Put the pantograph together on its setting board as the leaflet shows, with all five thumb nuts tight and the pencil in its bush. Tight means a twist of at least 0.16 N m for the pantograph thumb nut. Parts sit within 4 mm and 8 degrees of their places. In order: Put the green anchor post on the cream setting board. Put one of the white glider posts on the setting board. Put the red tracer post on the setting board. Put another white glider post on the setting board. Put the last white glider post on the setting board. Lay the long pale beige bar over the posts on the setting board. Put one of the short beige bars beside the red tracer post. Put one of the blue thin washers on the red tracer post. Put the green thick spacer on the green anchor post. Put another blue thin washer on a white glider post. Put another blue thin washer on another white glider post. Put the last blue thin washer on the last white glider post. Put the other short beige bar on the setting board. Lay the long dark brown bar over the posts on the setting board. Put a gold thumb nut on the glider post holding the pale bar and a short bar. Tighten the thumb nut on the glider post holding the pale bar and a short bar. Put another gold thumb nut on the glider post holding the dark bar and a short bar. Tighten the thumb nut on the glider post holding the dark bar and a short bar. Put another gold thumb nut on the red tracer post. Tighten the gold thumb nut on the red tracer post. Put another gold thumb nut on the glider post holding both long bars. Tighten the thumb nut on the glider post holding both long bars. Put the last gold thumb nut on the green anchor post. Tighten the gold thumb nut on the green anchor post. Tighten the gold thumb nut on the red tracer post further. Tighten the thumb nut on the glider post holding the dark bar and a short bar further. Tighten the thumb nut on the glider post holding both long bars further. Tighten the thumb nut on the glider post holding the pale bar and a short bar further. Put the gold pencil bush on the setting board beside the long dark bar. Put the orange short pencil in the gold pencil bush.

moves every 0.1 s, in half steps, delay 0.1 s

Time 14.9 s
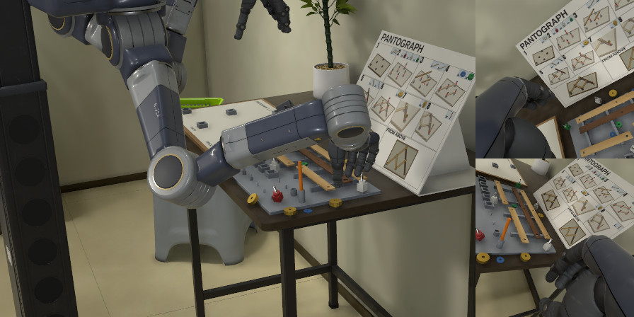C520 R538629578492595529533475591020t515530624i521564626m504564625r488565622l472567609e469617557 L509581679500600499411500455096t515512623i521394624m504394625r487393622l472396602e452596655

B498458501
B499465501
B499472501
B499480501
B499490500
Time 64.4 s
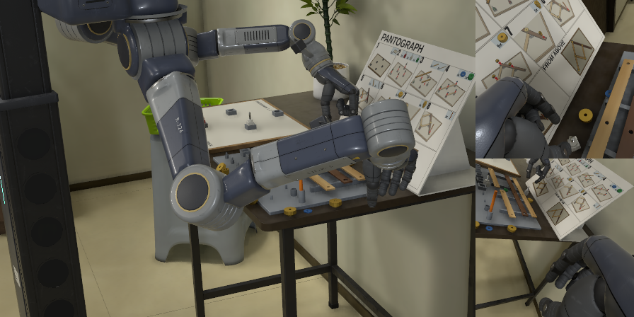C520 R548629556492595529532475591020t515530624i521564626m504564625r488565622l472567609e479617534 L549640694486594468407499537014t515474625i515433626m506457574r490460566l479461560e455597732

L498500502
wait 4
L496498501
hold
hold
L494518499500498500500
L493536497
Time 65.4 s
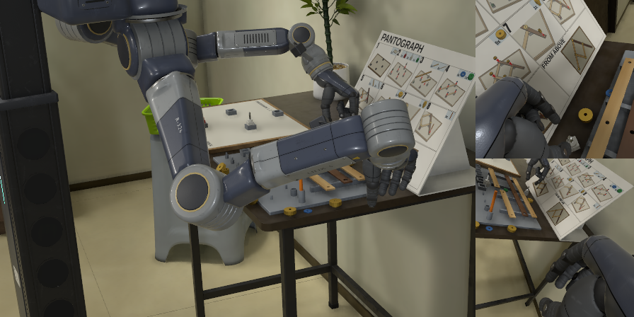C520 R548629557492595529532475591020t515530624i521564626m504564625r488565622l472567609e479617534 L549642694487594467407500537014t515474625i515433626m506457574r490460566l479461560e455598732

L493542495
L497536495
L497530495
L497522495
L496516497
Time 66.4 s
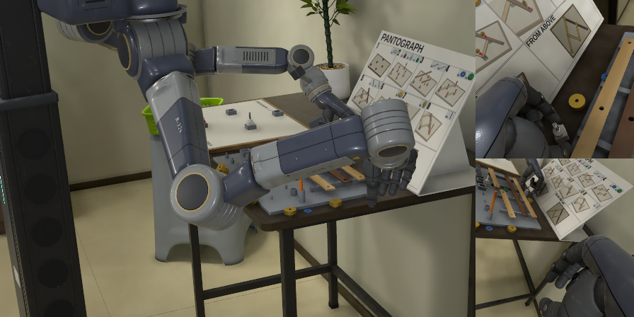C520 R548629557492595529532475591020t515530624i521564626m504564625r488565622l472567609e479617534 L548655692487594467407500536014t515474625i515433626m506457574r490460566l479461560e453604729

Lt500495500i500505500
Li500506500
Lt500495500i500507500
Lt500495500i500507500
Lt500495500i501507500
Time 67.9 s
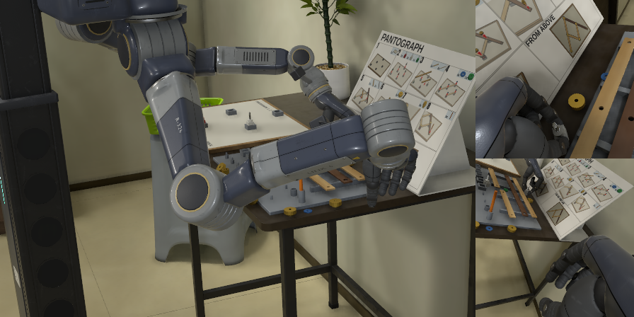C520 R548629557492595529532475591020t515530624i521564626m504564625r488565622l472567609e479617534 L548655692487594467407500536003t515467624i517442626m507456567r490460560l479461554e454604729

L497460514500498500500
L489450539500490500500
L478452563500482500500m500499498r499499499l500499499
L468466586500478500500
L462484597500476500500e446498537
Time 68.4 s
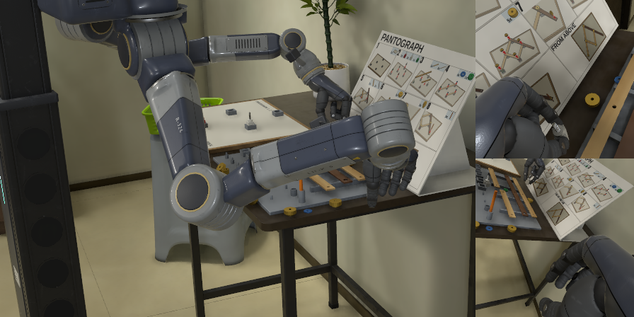C520 R548629556492595529532475591020t515530624i521564626m504564625r488565622l472567609e479617534 L546646699490594467404500529003t515467624i517442626m507456565r490459557l479460552e449600735

L458496602500474502500t503482494m500500499r500499499l500499499e443500532
L458498602500474500500e447504525
L459500600500476500500e450504519
L459500598500476500500e454502516
L461500601500474500500e459500515
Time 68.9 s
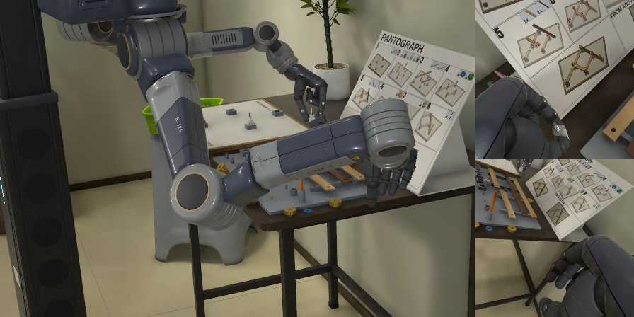C520 R548629557492595529532475591020t515530624i521564626m504564625r488565622l472567609e479617534 L536644729498594465400500503003t515467624i517442626m507455563r490458556l478458551e434601742

L461498601500474500500e461498511
L459498600500476500500e466496510
L457498598500476500500e470496509
L459498598500474500500e474494509
L461498599502474500500e480492508
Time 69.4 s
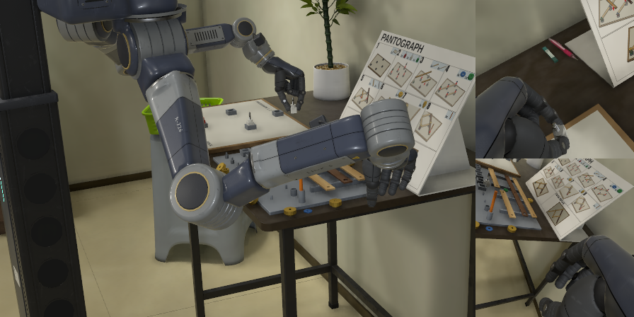C520 R548629557492595529532475591020t515530624i521564626m504564625r488565622l472567609e479617534 L526644757507594465402500479003t515467624i517442626m507455563r490458556l478458551e423601746

L464500593502476500500e486490508
L466502583500480500500e491488506
L472506564500484500500
L479510545500488500500
L489516524
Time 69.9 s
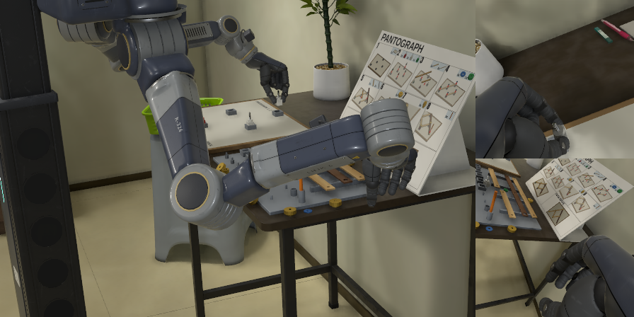C520 R548628557492595529532475591020t515530624i521564626m504564625r488565622l472567609e479617534 L518645779513594467408499461003t515467624i517442626m507455563r490458556l478458551e419599747

L497516507500498500500
L500510500
hold
L498500500
hold
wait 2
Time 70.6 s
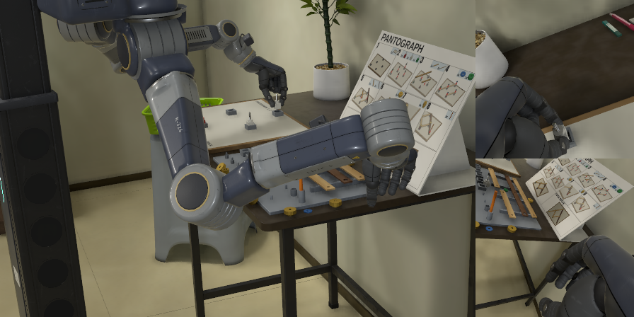C520 R548629557492595529532475591020t515530624i521564626m504564625r488565622l472567609e479617534 L517648781514594467409499460003t515467624i517442626m507455563r490458556l478458551e420600747

L498498498
Lt504482494r500499499
hold
hold
L500500500502498498500
L500502498505498495500
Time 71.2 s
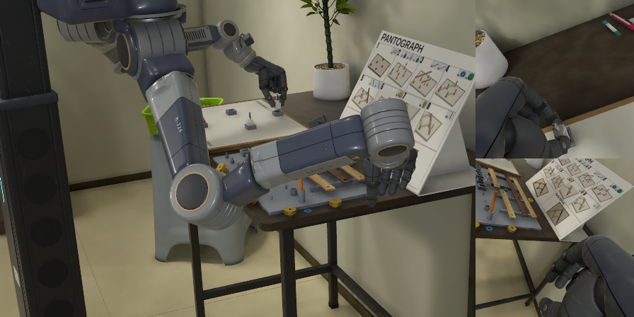C520 R548629557492595529532475591020t515530624i521564626m504564625r488565622l472567609e479617534 L517648781514594468409499460003t517467624i517442626m507455563r490457556l478458551e419600747

L498504498505500493500
L498504498506500491500
L498504498505500493500
L498504500
L498506500
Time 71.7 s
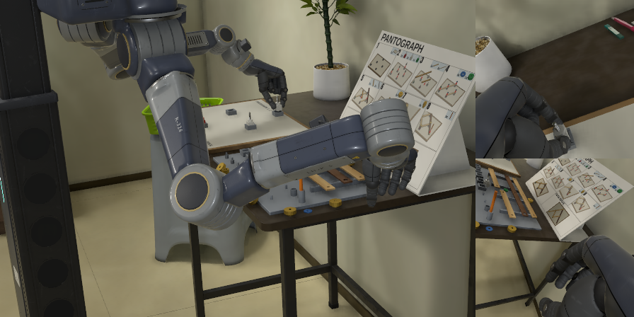C520 R548629557492595529532475591020t515530624i521564626m504564625r488565622l472567609e479617534 L517649781520594472409507459003t517467624i517442626m507455563r490457556l478458551e416603745

L498506500
L498504498
L498506500
hold
L498498500
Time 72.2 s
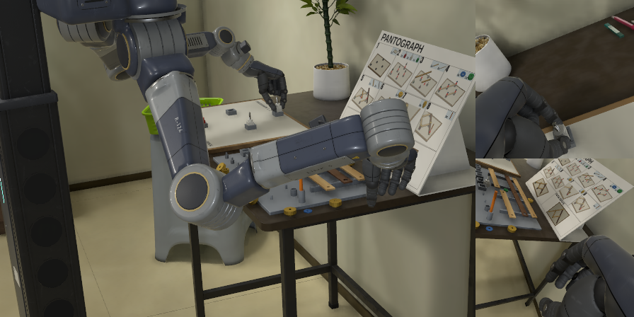C520 R548629557492595529532475591020t515530624i521564626m504564625r488565622l472567609e479617534 L517650781520594472409507459003t517467624i517442626m507455563r490457556l478458551e416604745

hold
hold
Lt501482495
L498500498
hold
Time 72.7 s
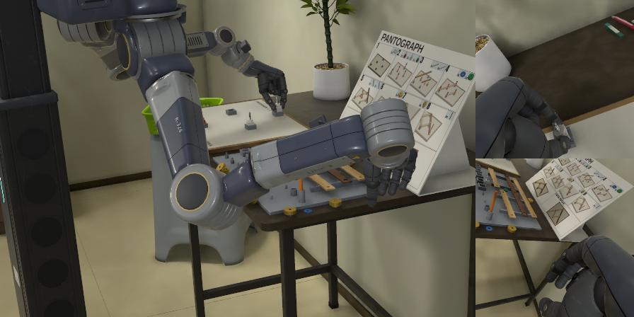C520 R548629557492595529532475591020t515530624i521564626m504564625r488565622l472567609e479617534 L517650781520594472409507459003t517467625i517442626m507455563r490457556l478458551e416604745

hold
hold
L500502500
L500502500500496500500
L498500500500494500500
hold
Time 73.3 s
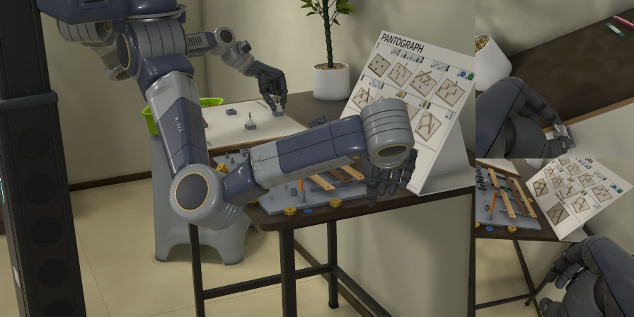C520 R548629557492595529532475591020t515530624i521564626m504564625r488565622l472567609e479617534 L517650781520594473409507458003t516467625i517442626m507455563r490457556l478458551e416604745

L498502500500502500500
L498502500500506500500
L498502498500508500500
hold
L498500498
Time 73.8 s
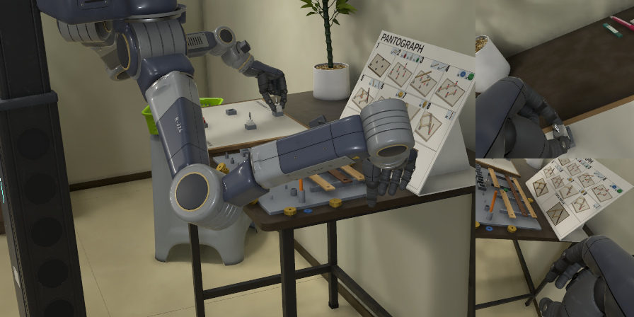C520 R548629557492595529532475591020t515530624i521564626m504564625r488565622l472567609e479617534 L517650781519594472409507460003t516467625i517442626m507455563r490457556l478458551e417604745

L500500498500496500500
L500502498500492500500
L500502498500494500500
L500500500
L500500502500502500500
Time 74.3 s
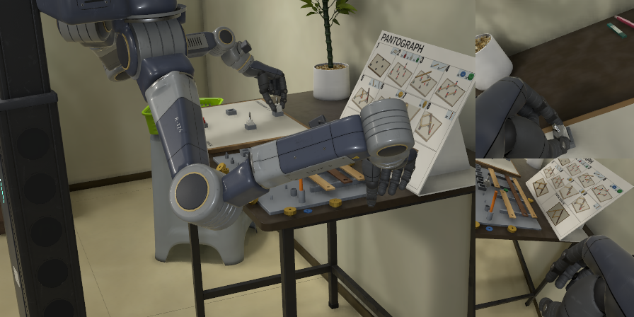C520 R548628557492595529532475591020t515530624i521564626m504564625r488565622l472567609e479617534 L517650781520594473410507457003t516467625i517442626m507455563r490457556l478458551e416604745

L500502502500506500500
L498502502500508500500
L496500499
L496500499500500500500
L498502498500496500500
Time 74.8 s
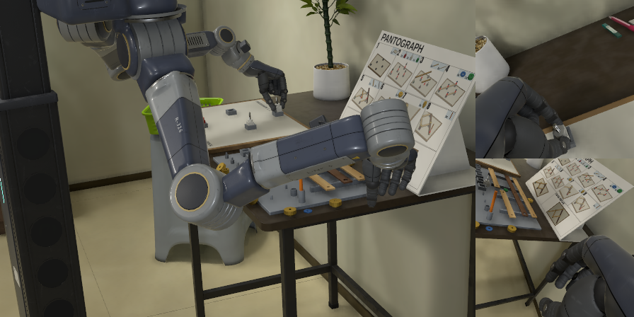C520 R548629557492595529532475591020t515530624i521564626m504564625r488565622l472567609e479617534 L517650781519594472408507461004t516467625i517442626m507455563r490457556l478458551e417603745

hold
L498500498500498500500
hold
hold
L498498500t503481493
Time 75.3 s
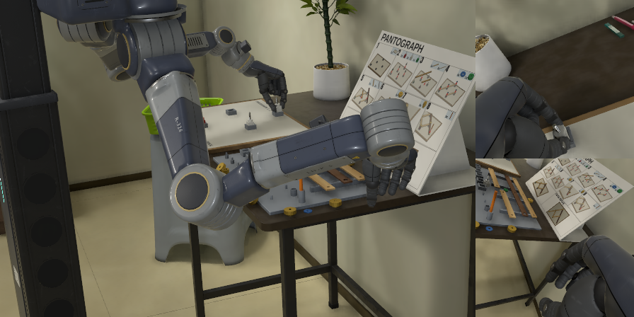C520 R548629557492595529532475591020t515530624i521564626m504564625r488565622l472567609e479617534 L517650781520594472409507459004t516467625i517442626m507455563r490457556l478458551e416604745

hold
L498496500
L500496500500502502500
L500496500499506504500
L500498500499504504500
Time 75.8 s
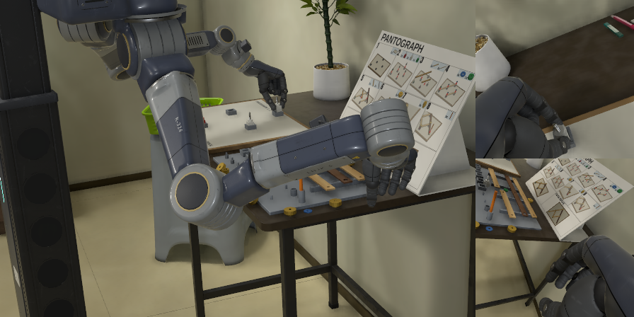C520 R548629557492595529532475591020t515530624i521564626m504564625r488565622l472567609e479617534 L517650781518594472409505460003t517467625i517442626m507455563r490457556l478458551e417603745

L498502500
hold
L498502498
L498504498
L498506498
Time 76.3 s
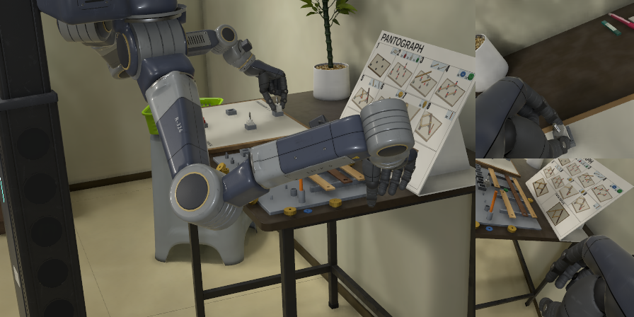C520 R548628557492595529532475591020t515530624i521564626m504564625r488565622l472567609e479617534 L517650781517594471408504461003t517467625i517442626m507455563r490457556l478458551e418603745

hold
L498498500
hold
hold
hold
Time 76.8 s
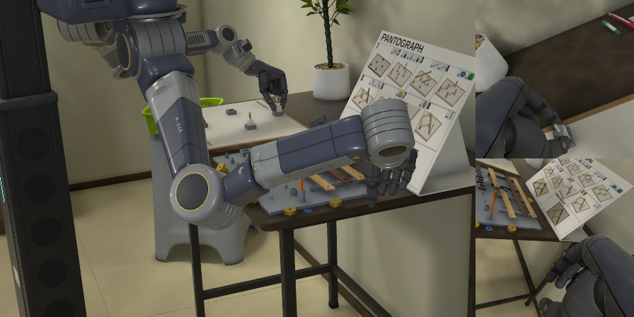C520 R548629557492595529532475591020t515530624i521564626m504564625r488565622l472567609e479617534 L517650781517594471408504461003t517467625i517442626m507455563r490457556l478458551e418603745

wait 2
L498500498
L500502498
L500502500
L500502500500498500500
L498502502500496500500
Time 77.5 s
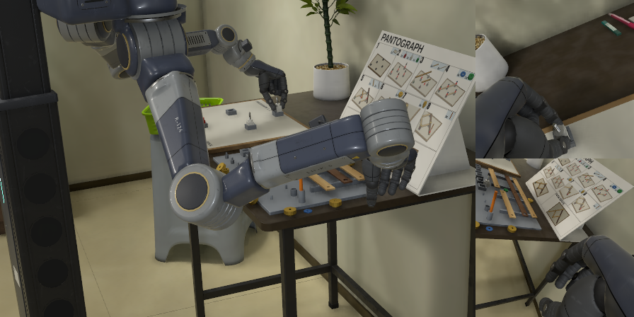C520 R548628557492595529532475591020t515530624i521564626m504564625r488565622l472567609e479617534 L517650781517594471408504461003t517467625i517442626m507455563r490457556l478458551e418603745

L496502499
L494502499500502500500
L496502497500506500500
L496502497500508500500
L499500496
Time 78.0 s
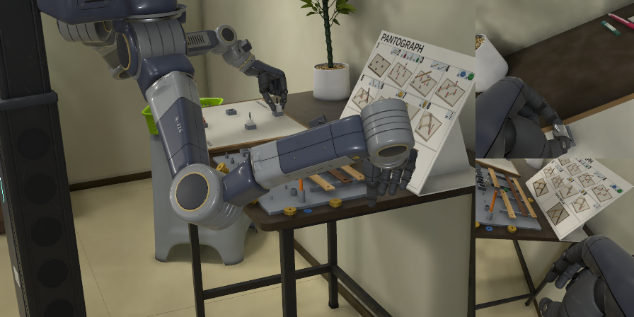C520 R548629557492595529532475591020t515530624i521564626m504564625r488565622l472567609e479617534 L517650781517594471408505462003t517467625i517442626m507455563r490457556l478458551e418603745

L501502496
L503500496500496500500
L502498498500492500500
L502500500500494500500
L502500502
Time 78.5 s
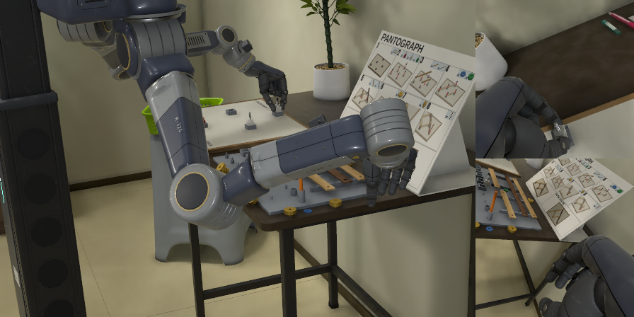C520 R548628557492595529532475591020t515530624i521564626m504564625r488565622l472567609e479617534 L517650781517594471409504460003t516467625i517442626m507455563r490457556l478458551e418603745

L499500504500502500500
L499500504502506498500
L498500502502506498500
L496500499500504500500
L496500497500500500500
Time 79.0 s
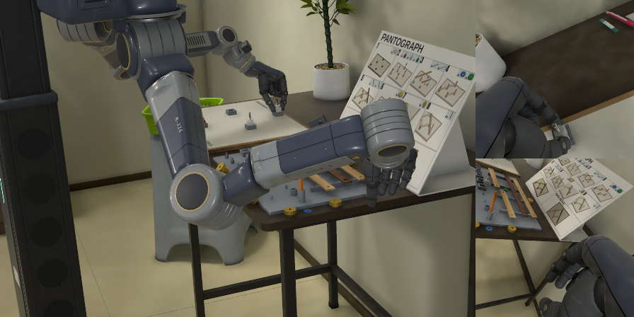C520 R548629557492595529532475591020t515530624i521564626m504564625r488565622l472567609e479617534 L517651781516595471407504463004t517467625i517442626m507455563r490457556l478458551e419603745

L497498495500494500500
L497500495500492500500
L501502496500494500500
L503502496500498500500
L504502499500504500500
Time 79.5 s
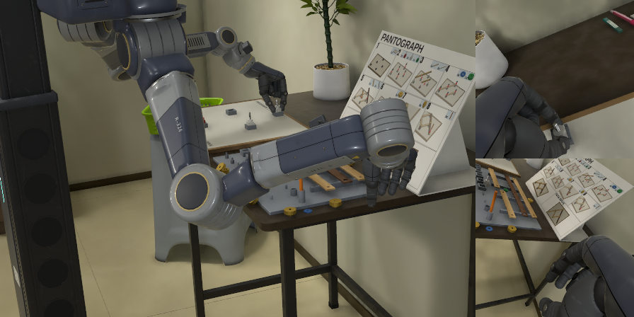C520 R548628557492595529532475591020t515530624i521564626m504564625r488565622l472567609e479617534 L517651781517595472409504459003t516467624i517442626m507455563r490457556l478458551e418604745

L506502501500508498500
L504502503500508498500
L500502502500502500500
L498500500500496500500
hold
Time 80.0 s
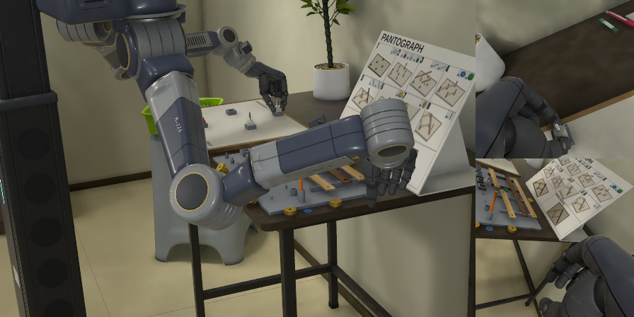C520 R548629557492595529532475591020t515530624i521564626m504564625r488565622l472567609e479617534 L517651781516594471407504462004t517468625i517443626m507455563r490457556l478458551e420603745

L498500500
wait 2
Lt502486496i501512496
Lt500496499i500504499
Lt500501500i500499500
Lt500502500i500498500
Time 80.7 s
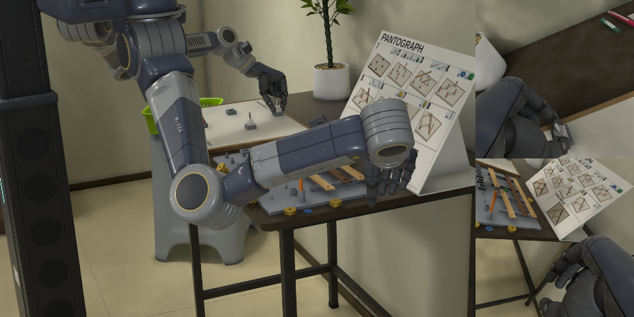C520 R548629557492595529532475591020t515530624i521564626m504564625r488565622l472567609e479617534 L517651781516594471408504461004t516468625i516442626m507455563r490457556l478458551e419603745

Lt500503500i500497500
Lt500504500i500495500m500500501r500500501
Lt499508500i499492500m500502504r500501502l500501501
Li499493499m500501507r500502506l501502505
L498500500i499496499m500500505r500501504l500502504
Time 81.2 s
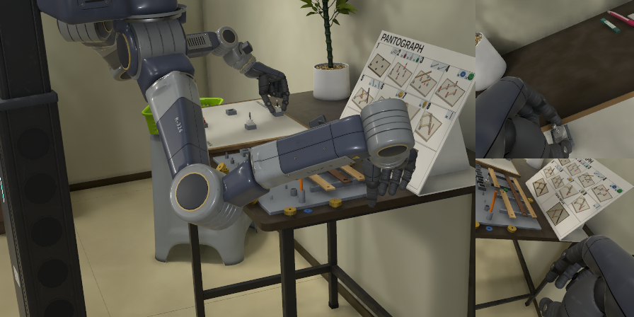C520 R548629557492595529532475591020t515530624i521564626m504564625r488565622l472567609e479617534 L518651781516594471408504461012t516473625i516436626m507456564r490457556l478458551e419603745

Lt499499500m500500503r500501506l501501506
Lt500497500m500500502r500501505
Lm500500502r500501505l501500504
Lm500500502r500500502l500500502
Lm500500502r500500501
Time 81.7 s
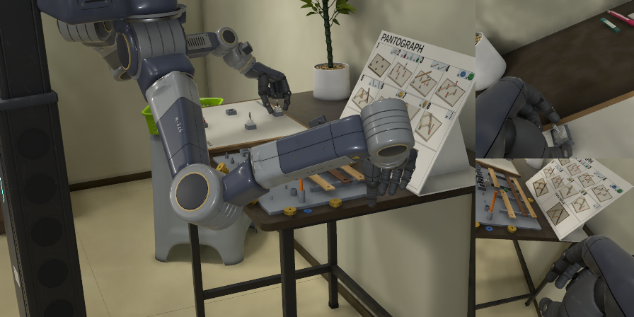C520 R548629557492595529532475591020t515530624i521564626m504564625r488565622l472567609e479617534 L517652781516594471408504461016t515475625i515432625m507457570r490460564l479461558e419604745

Lm500500502
L498492500m500500502
L498466500500502500500m499500502
L497438493502506500500t500502499i500498500
L498430469504514501500
L497438440506522503500t500502500
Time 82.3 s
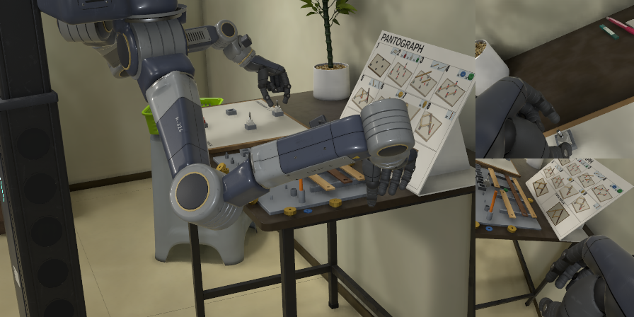C520 R548629557492595529532475591020t515530624i521564626m504564625r488565622l472567609e479617534 L517645780515595472407504463015t515475625i516432625m506457574r490460566l478461559e418601746

L496462414507526503500e481494505
L495484397507526503500e478504500
L492498391507526503500e481514494
L492500389507528503500e487514493
L492500389508528501500e493512493
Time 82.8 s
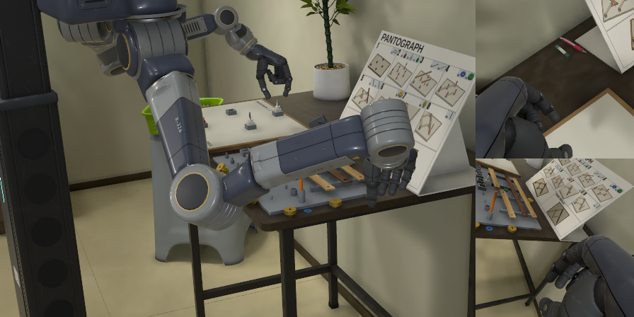C520 R548629557492595529532475591020t515530624i521564626m504564625r488565622l472567609e479617534 L516636760508597476402503483018t515477624i516430625m506457574r490460566l478461559e412601747

L492500389508528501500e499510494
L492500389508526501500e505508495
L492498389508526501500e511506498
L492498389506526499500e517506497
L492498389506528499500e521504498
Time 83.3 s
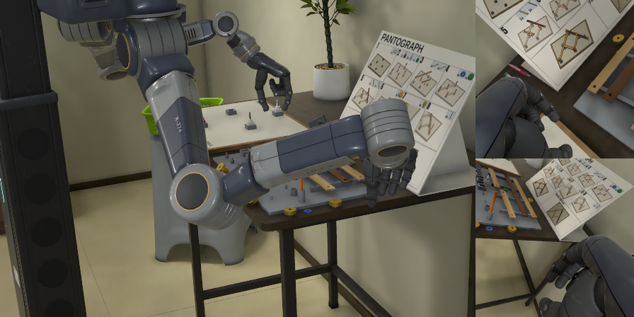C520 R548629557492595529532475591020t515530624i521564626m504564625r488565622l472567609e479617534 L514637727500599484401502511018t515477624i516430625m506457574r490460566l478461559e412604745

L492498391508528500500e529500497
L492498391508526500500e535500496
L492500391508526500500e542500496
L492500391509526498500e550498493
L492500393507526497500e555498490
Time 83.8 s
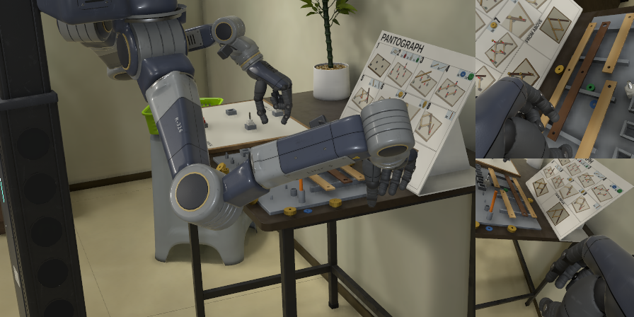C520 R548629557492595529532475591020t515530624i521564626m504564625r488565622l472567609e479617534 L512637697498600492406501535018t515477624i516430625m506457574r490460566l478461559e420604744

L493500397507526497500e557498486
L493502415507522497500e552498485
L494506436505516497500e537500487
L493512460500510498500
L496514479500504498500
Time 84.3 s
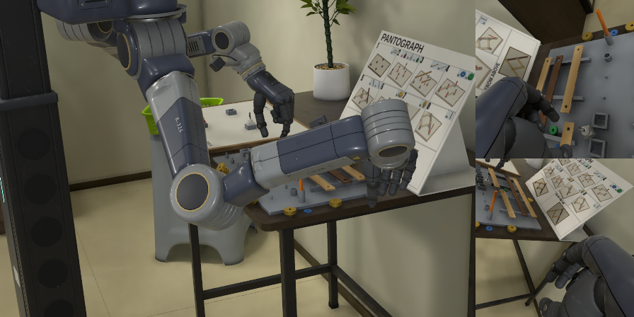C520 R548629556492595529532475591020t515530624i521564626m504564625r488565622l472567609e479617534 L510637674499600499415499553018t515477624i516430625m506457574r490460566l478461559e434603741

L497508493
L498502498
hold
hold
L496518501498502500500
